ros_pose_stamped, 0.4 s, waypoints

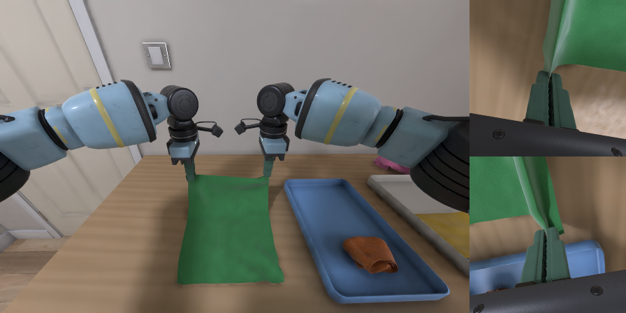R 622 -98 895, -2 0 -100, 100 2 -2, 2. L 610 128 891, -3 0 -100, -100 -1 3, 2. Base. Head 0 32. Camera 246 0 1184, 85 0 -53, 0 -100 0
right_pose: {position: {x: 0.6219, y: -0.0980, z: 0.8950}, orientation: {x: -0.702, y: -0.713, z: 0.010, w: 0.007}}
right_gripper: {position: 0.0016}
left_pose: {position: {x: 0.6098, y: 0.1280, z: 0.8911}, orientation: {x: 0.709, y: -0.705, z: -0.009, w: 0.009}}
left_gripper: {position: 0.0020}
base: {forward: 0.0000, left: 0.0000, turn_left: 0.000}
head: {pan: 0.000, tilt: 0.559}

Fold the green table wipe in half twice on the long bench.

right_pose: {position: {x: 0.6548, y: -0.0983, z: 0.8537}, orientation: {x: -0.702, y: -0.712, z: -0.014, w: -0.013}}
right_gripper: {position: 0.0000}
left_pose: {position: {x: 0.6429, y: 0.1280, z: 0.8510}, orientation: {x: 0.709, y: -0.705, z: 0.013, w: -0.013}}
left_gripper: {position: 0.0006}
base: {forward: 0.0000, left: 0.0001, turn_left: 0.000}
